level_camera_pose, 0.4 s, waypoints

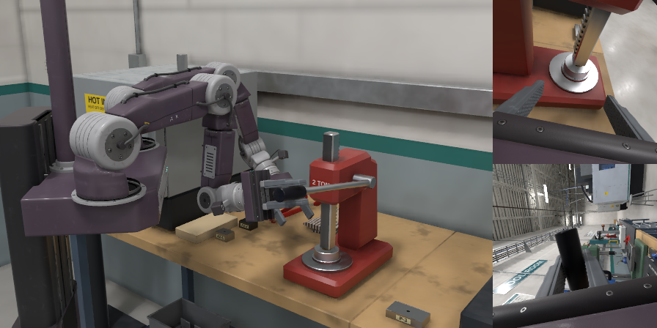R 106 370 1064, 71 -27 -64, 10 95 -29, 29. L 136 582 1457, 46 61 -65, -78 -8 -62, 100. Camera 723, 0 28 96, 100 1 0
R527592516571473436510595471029 L534645614546561435422492438100

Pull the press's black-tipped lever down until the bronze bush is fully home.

R526601515570473434515596477000
